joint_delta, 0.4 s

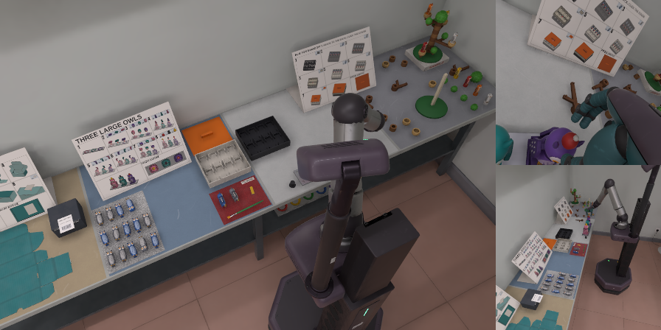R joints 26 34 -27 108 87 25 -93, 451 -340 169, 2 1 -100, 88 -47 1, 42, tips 15 18 124, 24 75 125, 6 75 125, -10 41 62, -21 39 58. Torso joints 680. Base. Camera -401 495 1526, 54 -21 -81, -43 -90 -5

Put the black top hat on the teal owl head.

R462404543602458544380501t500500500i500500500m500501500r500501502l500500501 B500500500
